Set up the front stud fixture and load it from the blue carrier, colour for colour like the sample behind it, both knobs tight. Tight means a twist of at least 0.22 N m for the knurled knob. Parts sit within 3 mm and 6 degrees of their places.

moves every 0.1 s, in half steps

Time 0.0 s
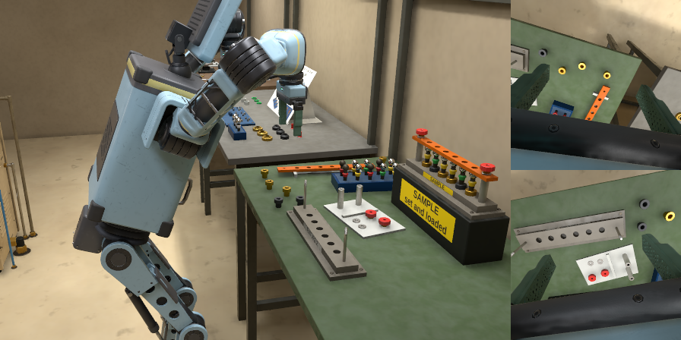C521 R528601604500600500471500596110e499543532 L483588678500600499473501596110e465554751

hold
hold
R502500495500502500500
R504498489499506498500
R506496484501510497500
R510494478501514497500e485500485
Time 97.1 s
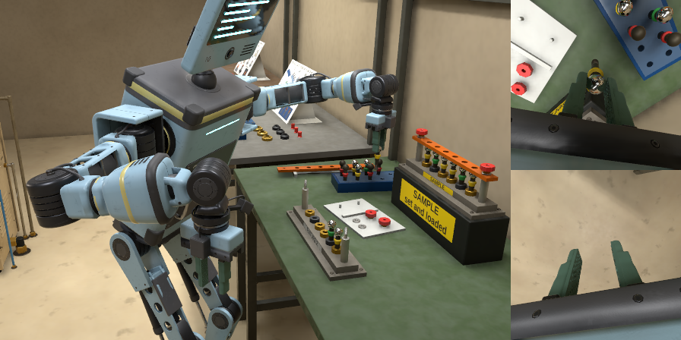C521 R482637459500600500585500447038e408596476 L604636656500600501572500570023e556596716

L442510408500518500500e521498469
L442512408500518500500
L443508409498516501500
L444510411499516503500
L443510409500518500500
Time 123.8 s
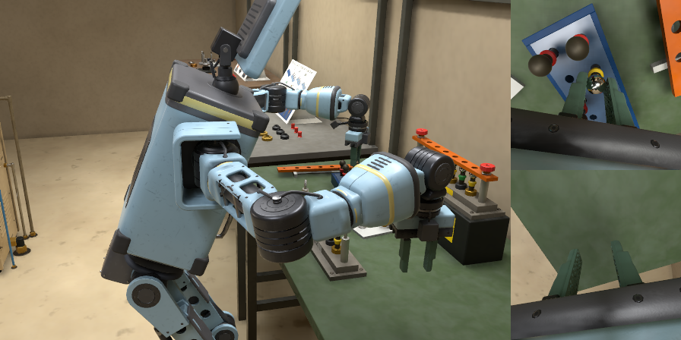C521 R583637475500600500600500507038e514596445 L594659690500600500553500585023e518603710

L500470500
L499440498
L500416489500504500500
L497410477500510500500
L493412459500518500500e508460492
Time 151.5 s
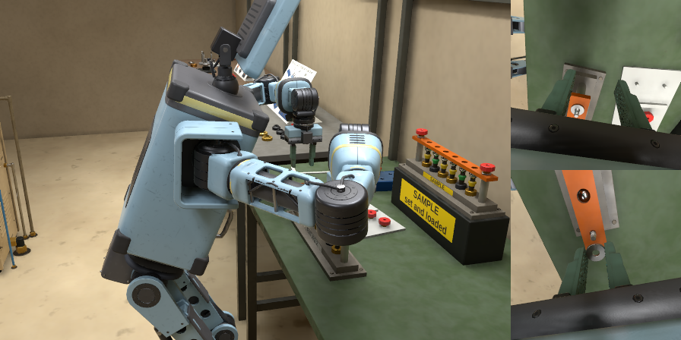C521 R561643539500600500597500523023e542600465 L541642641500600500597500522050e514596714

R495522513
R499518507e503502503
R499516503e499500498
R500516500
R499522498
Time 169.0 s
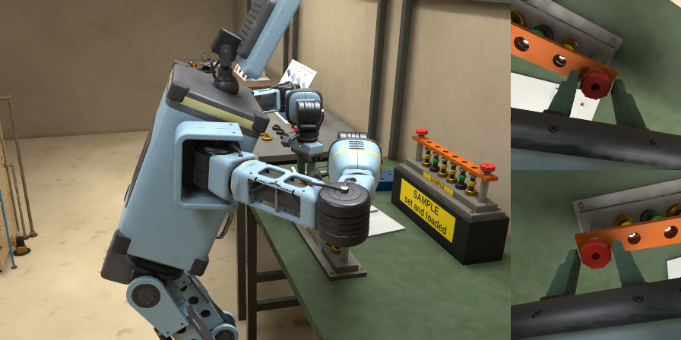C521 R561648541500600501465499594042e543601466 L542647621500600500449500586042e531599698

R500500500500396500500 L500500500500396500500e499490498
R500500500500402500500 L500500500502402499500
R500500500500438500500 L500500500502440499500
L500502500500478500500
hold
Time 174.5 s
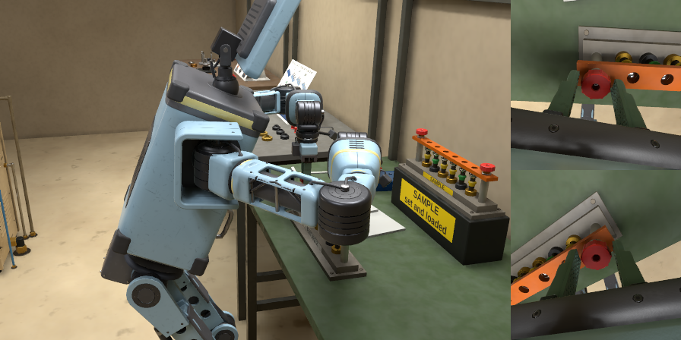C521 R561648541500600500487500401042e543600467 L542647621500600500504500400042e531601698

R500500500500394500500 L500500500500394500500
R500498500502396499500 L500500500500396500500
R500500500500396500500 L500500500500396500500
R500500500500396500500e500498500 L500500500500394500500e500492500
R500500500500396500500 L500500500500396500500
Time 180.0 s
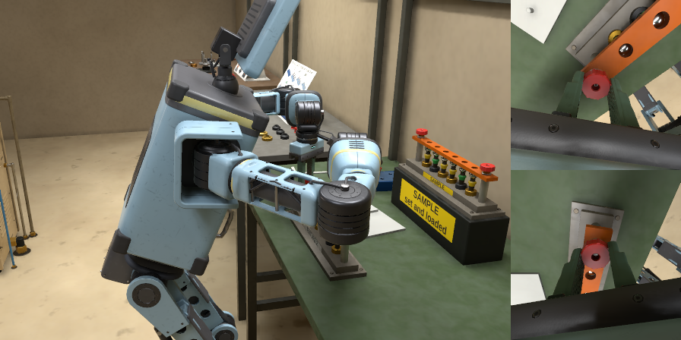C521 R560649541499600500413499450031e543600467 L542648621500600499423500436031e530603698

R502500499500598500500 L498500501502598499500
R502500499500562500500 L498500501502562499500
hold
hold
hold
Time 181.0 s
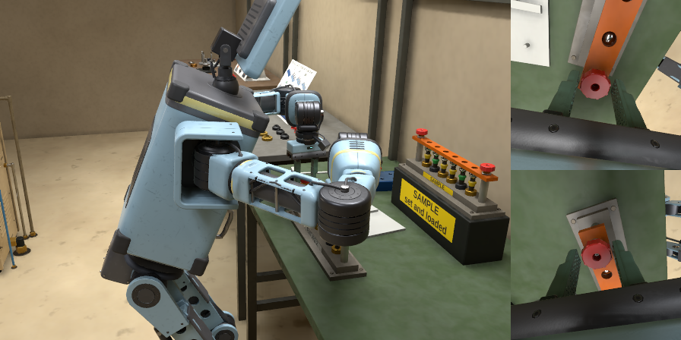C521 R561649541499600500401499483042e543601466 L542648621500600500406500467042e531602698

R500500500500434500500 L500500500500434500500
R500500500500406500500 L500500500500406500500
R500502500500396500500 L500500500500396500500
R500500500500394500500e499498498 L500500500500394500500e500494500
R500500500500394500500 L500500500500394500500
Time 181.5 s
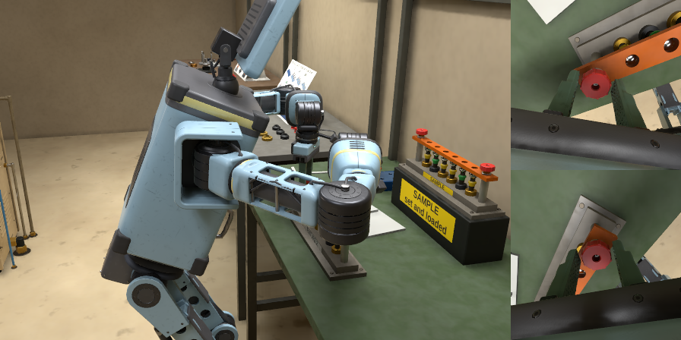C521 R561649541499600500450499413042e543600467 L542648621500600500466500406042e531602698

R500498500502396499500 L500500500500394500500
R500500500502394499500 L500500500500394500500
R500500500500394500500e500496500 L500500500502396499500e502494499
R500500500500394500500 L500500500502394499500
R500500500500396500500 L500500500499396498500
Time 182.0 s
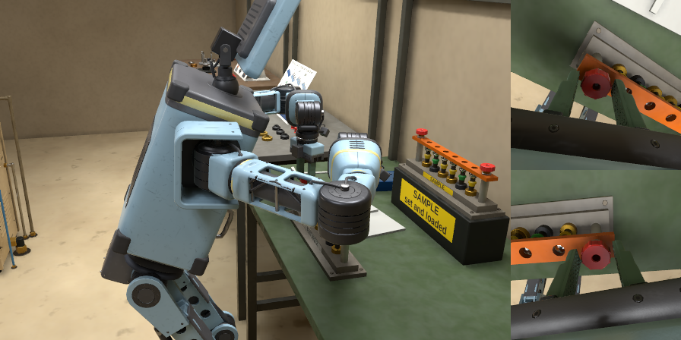C521 R561649541500600500545500411042e543600466 L542648621500600500560500420042e531601698

R500500500500396500500 L500500500499396498500
R500500500500396500500e499498498 L500500500500394500500e500494500
R500500500500396500500 L500500500500394500500
R500500500500394500500 L500500500500394500500
R500500500502394499500 L500500500500394500500
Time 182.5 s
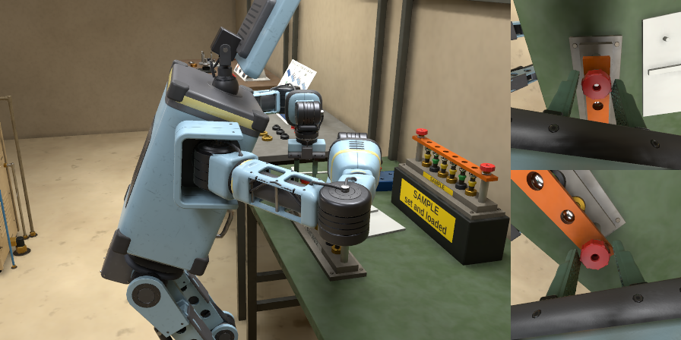C521 R561649541500600500599500488042e543601467 L542648621500600500600500505042e531601698

R500500500502394499500e498498496 L500500500500396500500e500494500
R500500500500396500500 L500500500500396500500
R500500500500396500500 L500500500500396500500
R500500500500394500500 L500500500500394500500
R500500500500394500500e500496500 L500500500500394500500
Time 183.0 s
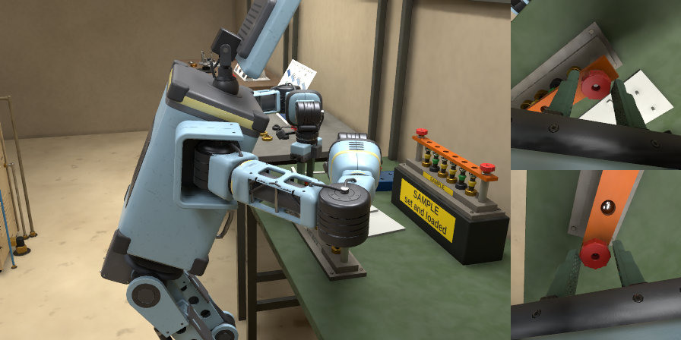C521 R561649541500600500573500569042e543601466 L542648621500600500560500580042e531601698

R500500500500394500500 L500500500500394500500
R500500500500394500500 L500500500500394500500e499492503
R500500500500396500500 L500500500500396500500
R500500500500394500500 L500500500499394498500
R500500500500394500500e500498500 L500500500500394500500
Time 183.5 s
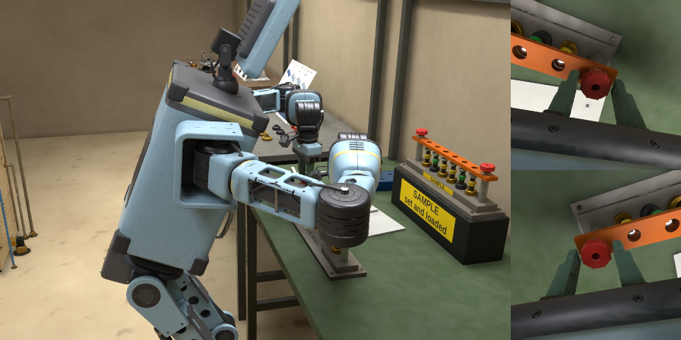C521 R560649541500600500474500596042e543601466 L542648621500600500457500590042e531600698

R500500500500394500500 L500500500500394500500
R500500500500396500500 L500500500500396500500
R500502500500420500500 L500500500500420500500e500494500
R500500500499460498500 L500500500500460500500
hold
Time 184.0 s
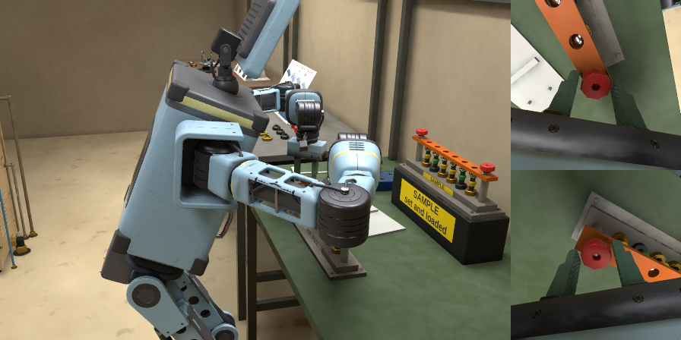C521 R560649541500600500419500559042e543602466 L542648621500600500410500544042e531599698

R500498500500500500500
R500500500500500500460 L500500500500500500460
R500500500500500500460 L500500500500500500460
R500500500500500500460 L500500500500500500465
hold
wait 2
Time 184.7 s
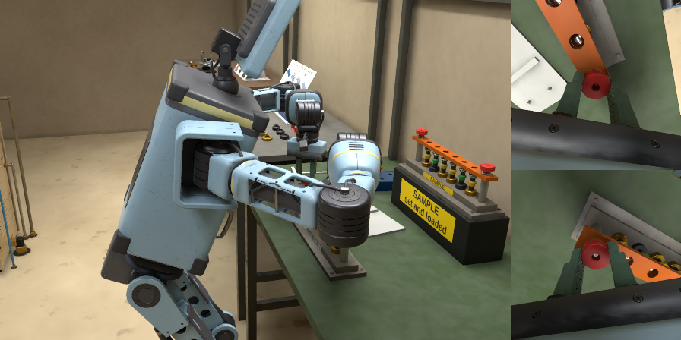C521 R560649541500600500419500559031e543602467 L542648621500600500410500544031e531599698

R502500499500524500500 L500500500500524500500
R502500499500566500500e499494498 L500500500500566500500
R502500499500596500500 L500500500500594500500
R502500499500606500500 L500500500500604500500
R502500499500606500500 L500500500500606500500
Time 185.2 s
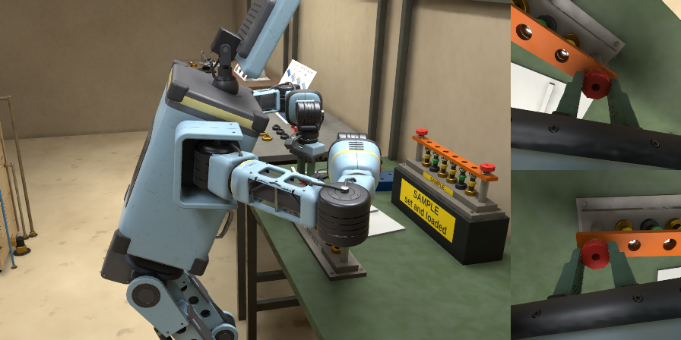C521 R560649541500600500468500595031e543601466 L542648621500600500452500588031e531600698

R502500499500604500500e500496500 L500500500500604500500e500498500
R502500499500606500500 L500500500500604500500
R502500499500608500500 L500500500500606500500
R502500499500608500500 L500500500500606500500
R502500499500606500500e500494500 L498500501500606500500
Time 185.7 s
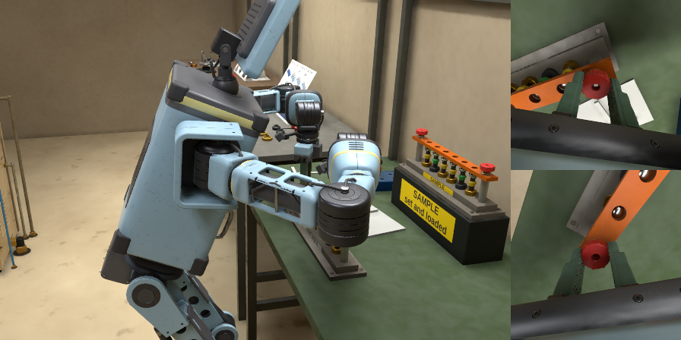C521 R560649541500600500561500579031e543601466 L542648621500600500547500588031e531601698

R502500499500606500500 L498500501501604502500
R502500499500608500500 L500500500501606502500e500496500
R502500499500606500500 L500500500501606502500
R502500499500606500500 L500500500501606502500
R502500499500608500500 L498500501501606502500
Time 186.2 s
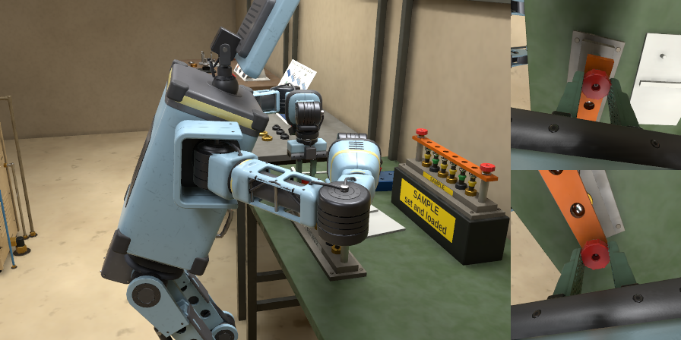C521 R560649541500600500600500494031e543601466 L542648621500600500599500510031e530601698

R502500499500606500500 L498500501501604502500
R502500499500606500500e500494500 L498500501501604502500e502496499
R502500499500606500500 L500500500501606502500
R502500499500606500500 L500500500501606502500
R502500499500608500500 L500500500501606502500
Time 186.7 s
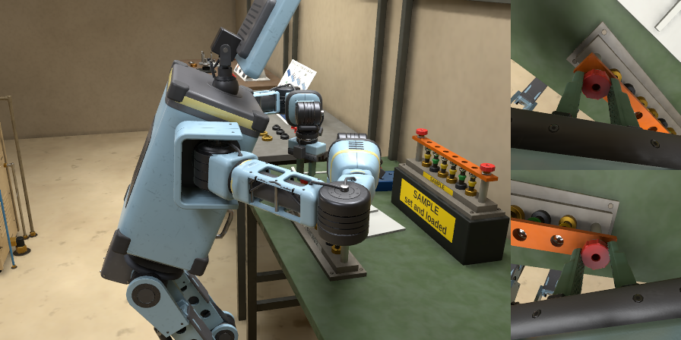C521 R560649541500600500551500414031e543601466 L542648621500600499564500423031e531602698

R502500499500608500500 L500500500500606500500
R502500499500606500500e500494500 L500500500502606499500e502496499
R502500499500606500500 L500500500502604499500
R502500499500608500500 L500500500501604502500
R502500499500608500500 L500500500501606502500
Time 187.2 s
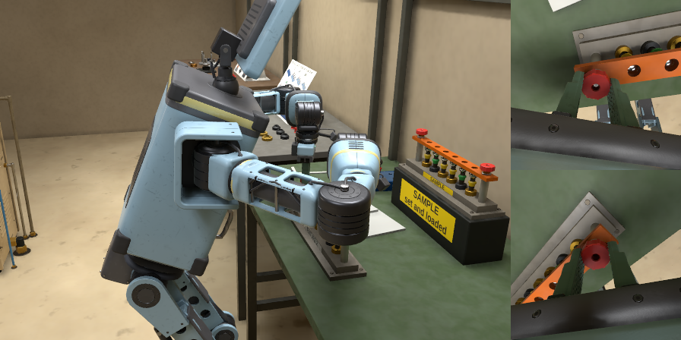C521 R560649541500600500456500410031e543600466 L542648621500600500472500404031e531602698

R502500499500606500500 L500500500500606500500
R502500499500606500500e500494500 L500500500500606500500e500496500
R502500499500606500500 L500500500502604499500
R502500499500582500500 L500500500502580499500
R502500499500540500500 L500500500500540500500
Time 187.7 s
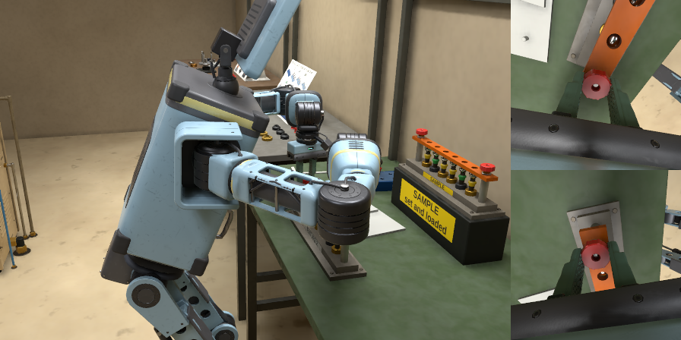C521 R560649541500600500402500480031e543600466 L542648621500600500407500464031e531602698

R502500499500512500500
hold
hold
R502500499500500500511 L500500500502500499511
hold
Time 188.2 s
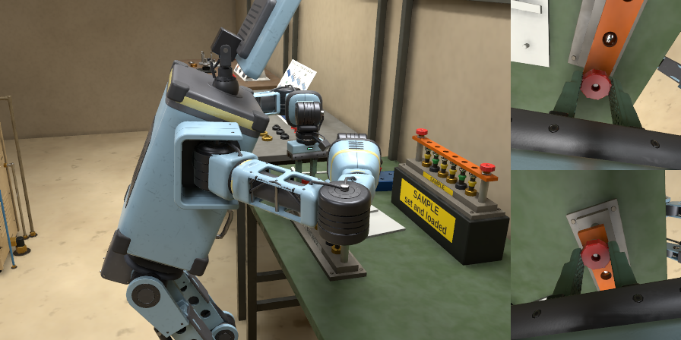C521 R561649541500600500401500485039e543600466 L542648621500600500405500469041e531602698

hold
hold
R498500501500478500500 L500500500500476500500
R498500501500436500500 L500500500500434500500
R500500500500406500500e500498500 L500500500500406500500
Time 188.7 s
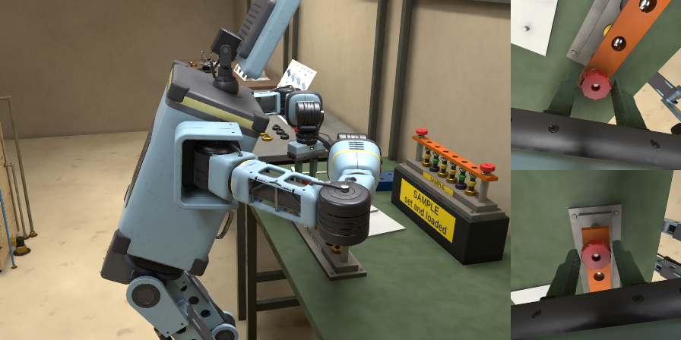C521 R560649541500600500411500455042e543601466 L542648621500600500420500440042e531602697

R500500500500396500500 L500500500500398500500
R500500500500396500500 L500500500499396498500e498494501
R500500500500396500500 L500500500499394498500
R500500500500394500500 L500498500500394500500
R500500500500394500500e500498500 L500500500500394500500
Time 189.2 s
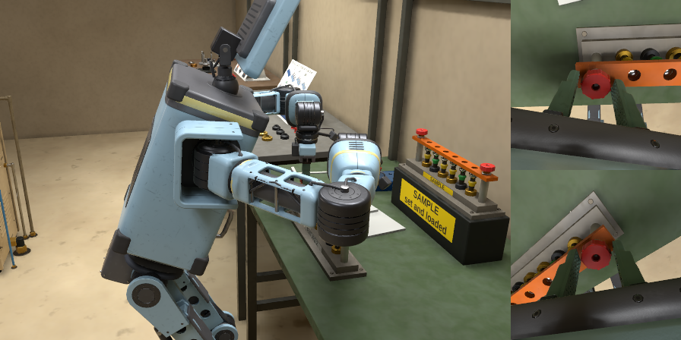C521 R560649541500600500488500401042e543601466 L542648621500600500505500400042e531602698

R500500500500394500500 L500500500500396500500
R500500500500396500500 L498500501500396500500e500494500
R500500500500396500500 L500500500500396500500
R500500500500396500500 L500500500500396500500
R500500500500396500500e499496498 L500500500500394500500
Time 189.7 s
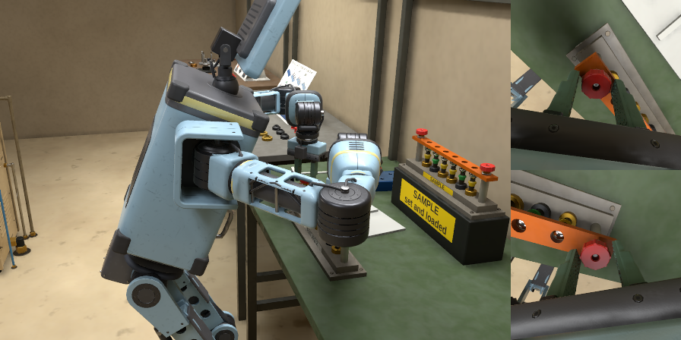C521 R560649541500600500576500435042e543601467 L542648621500600500586500448042e531602698

R500500500500396500500 L500500500500394500500
R500500500500394500500 L500500500500396500500e500492500
R500500500500396500500 L500500500500396500500
R500500500500396500500 L500500500502396499500
R500500500500394500500e499496498 L500500500500396500500
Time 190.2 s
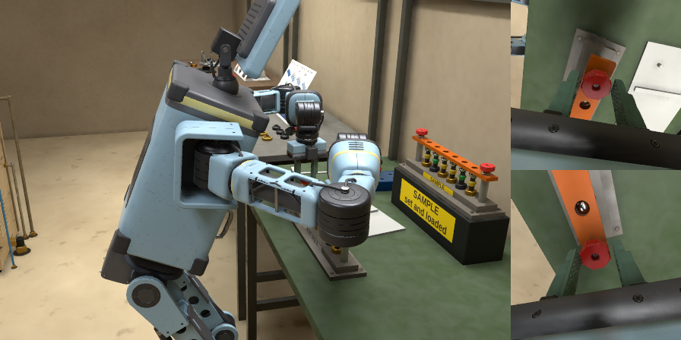C521 R561649541500600500599500517042e543601467 L542648621500600500594500534042e531601698

R500500500500394500500 L500500500500396500500
R500500500500396500500 L500500500500396500500e500494500
R500500500500394500500 L500500500500394500500
R500500500500394500500 L500500500500394500500
R500500500500396500500e500496500 L500500500500394500500
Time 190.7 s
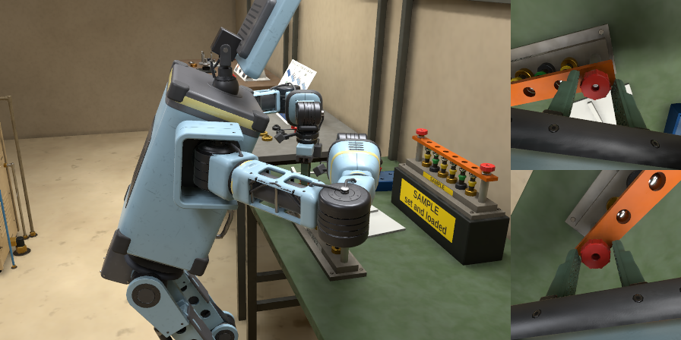C521 R560649541500600500531500595042e543601466 L542648621500600500515500599042e531600698

R500500500500396500500 L500500500500394500500
R500500500500394500500 L500500500500394500500e500494500
R500500500500394500500 L500500500500396500500
R500500500500394500500 L500500500501394497500
R500500500498396501500e502496504 L500500500502394499500
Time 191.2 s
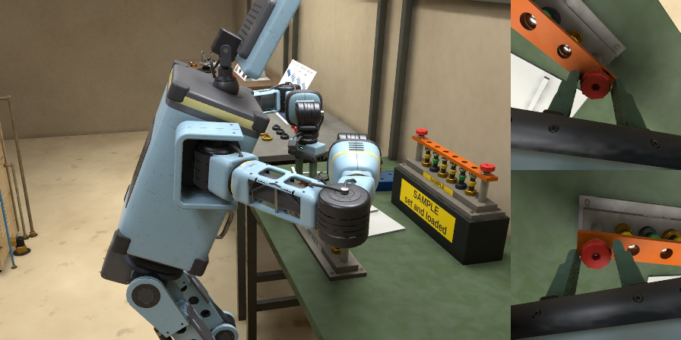C521 R560649541500600500438500579042e543602466 L542648621500600500426500567042e531600698

R500500500498420501500 L500500500500420500500
R500500500500460500500 L500500500500462500500
R500502500 L498502501500490500500
hold
R500500500500502500460 L500498500500500500460
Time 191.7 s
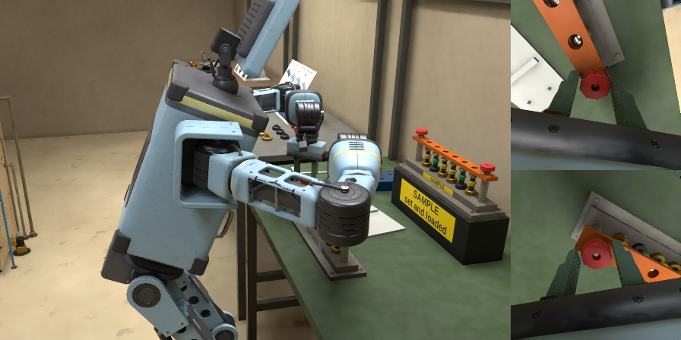C521 R561649541500600500419500559042e543601467 L542648621500600500411500545042e531600698

R500500500500502500460 L500500500500500500460
R500500500500500500460 L502500499500500500462
hold
hold
hold
R502500499500524500500 L500500500500524500500
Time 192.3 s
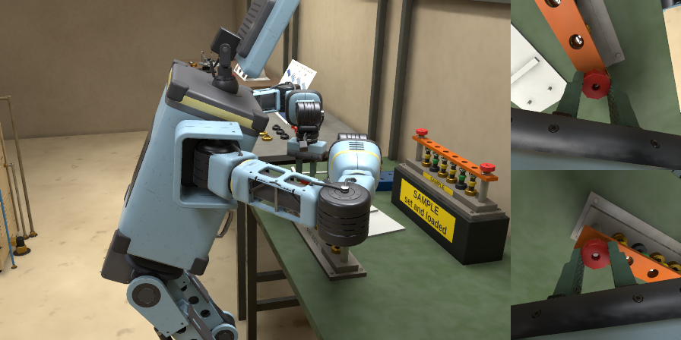C521 R560649541500600500420500560031e543601467 L542648621500600500411500546031e531599698

R502500499500566500500 L500500500500562500500
R502500499500596500500 L500500500500590500500
R502500499500604500500e500496500 L500500500500598500500e499498503
R500500500500606500500 L500500500500600500500
R500500500500606500500 L500500500501600502500
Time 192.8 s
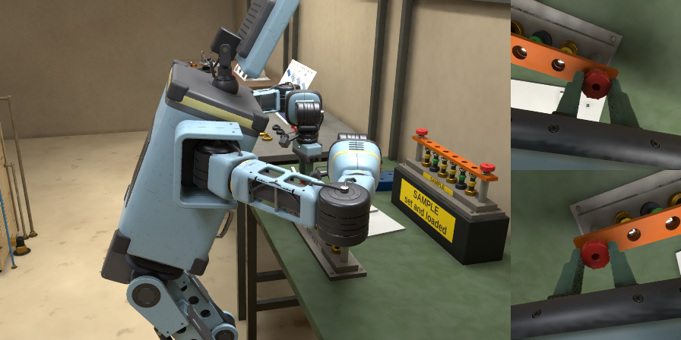C521 R560649541500600500497500600031e543601466 L542648621501600500476500597031e531600698

R500500500500606500500 L500500500501600502500
R500500500500606500500e500496500 L500500500501600502500
R500500500500606500500 L500500500501602502500
R500500500500606500500 L500500500501602502500e502498499
R500500500500606500500 L500500500501600502500
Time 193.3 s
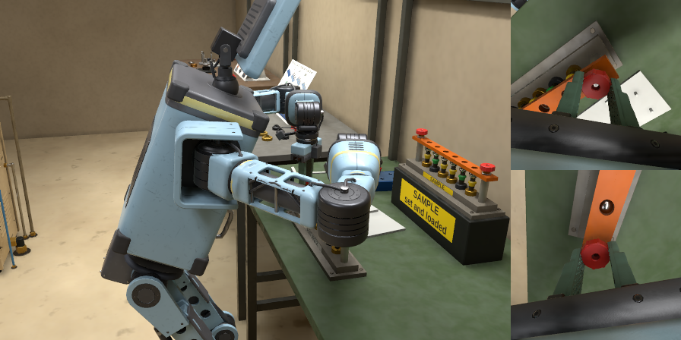C521 R560649541500600500582500558031e543601466 L542648621501600499564500577031e530601698

R500500500500604500500e501496502 L500500500501598502500
R501500502500606500500 L500500500501600502500
R501500502500606500500 L500500500501602502500
R503500501500606500500 L500500500501602502500
R503500501500604500500e500496500 L500500500501600502500e503496497
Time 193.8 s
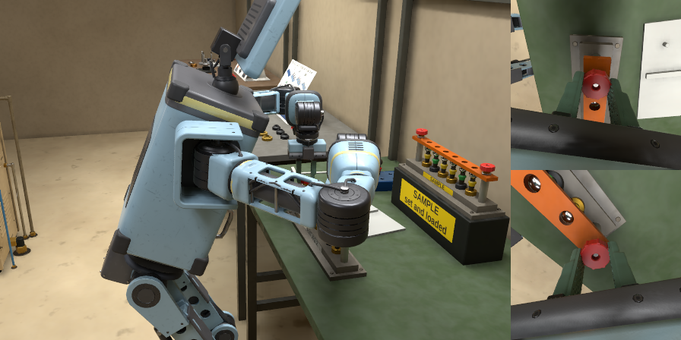C521 R560649541500600500593500464031e543601466 L542648621500600499600500494031e530602698

R503500501500606500500 L500500500503600501500
R503500501500606500500 L500500500503598501500
R503500501500606500500 L500500500500600500500
R503500501500604500500e501496502 L498500501500600500500
R503500501500606500500 L498500501501600502500
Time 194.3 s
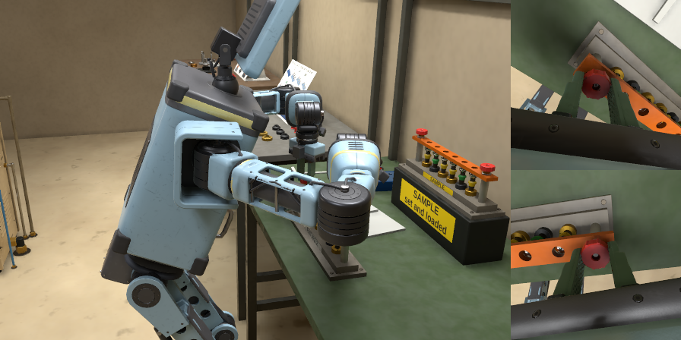C521 R560649541500600500522500402031e543601467 L542648621500600500554500416031e530602698

R503500501500606500500 L498500501501602502500
R502500499500604500500 L500500500501600502500e502496499
R502500499500606500500 L498500501501602502500
R502500499500606500500e500496500 L498500501501600502500
R502500499500606500500 L498500501501600502500
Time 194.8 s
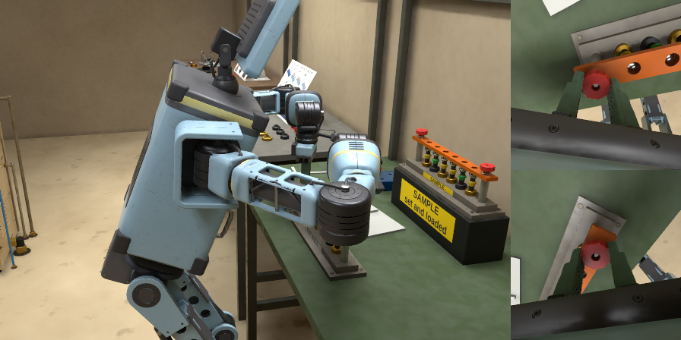C521 R560649541500600500431500427031e543601467 L542648621500600500465500406031e530602698

R502500499500584500500 L498500501501580502500
R502500499500544500500 L498500501500540500500
L500500500500514500500
hold
hold
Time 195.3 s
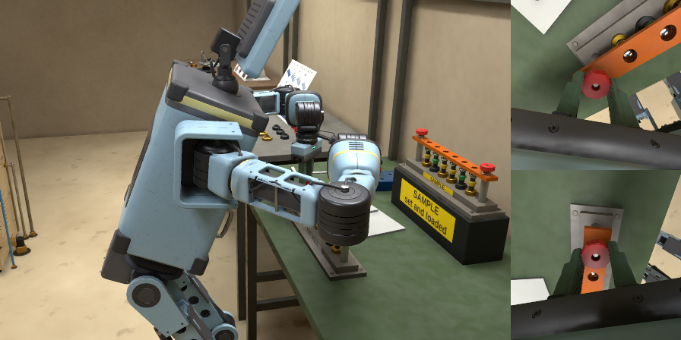C521 R560649541500600500414500448031e543601467 L542648621500600500443500418031e530602698

R502500499500504500517 L500500500500504500517
hold
hold
hold
R500482500 L500482500
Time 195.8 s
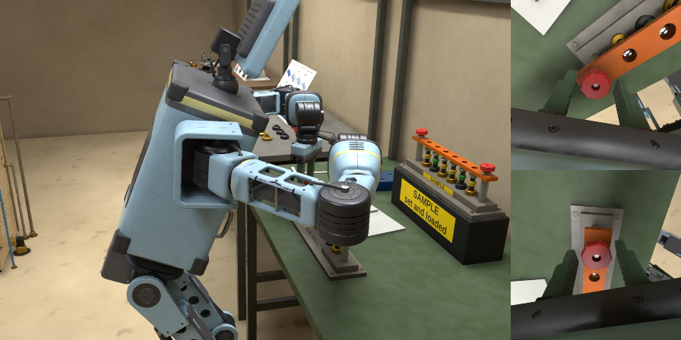C521 R561649541500600500413499450048e543601466 L542648621500600500441500419048e530602698

R500450500 L500452500
R501424488500500500522 L497426512502500499522
R507414466 L493412534
R511422449e469464470 L487420549e467456539
R513444444e465474465 L485444555e457464545
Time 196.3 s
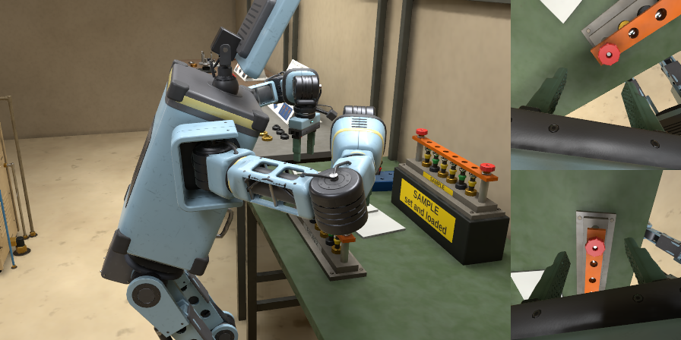C521 R562629533500600500413500450070e540593463 L540628629501600500441500419070e527592702

R511468456 L489468544e460472539
R506488478 L494488522e479484518
R502498495
hold
hold
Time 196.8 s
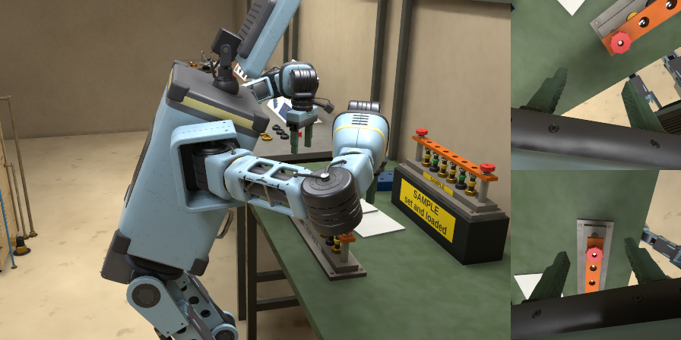C521 R563627529500600500413500450070e536591460 L539626633500600500441500419070e522589707

hold
hold
hold
hold
hold
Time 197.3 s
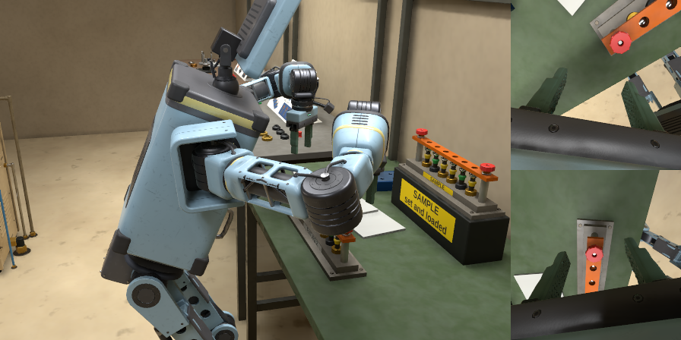C521 R563627529500600500413500450070e536591460 L539626633500600500441501419070e522589707

hold
hold
hold
hold
hold
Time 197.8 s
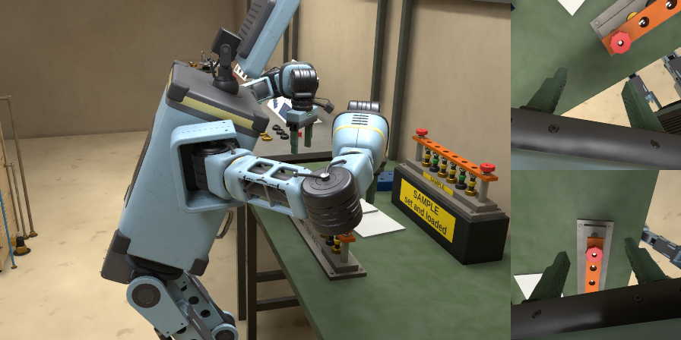C521 R563627529500600500413500450070e536591460 L539626633500600500441501419070e522589707

done
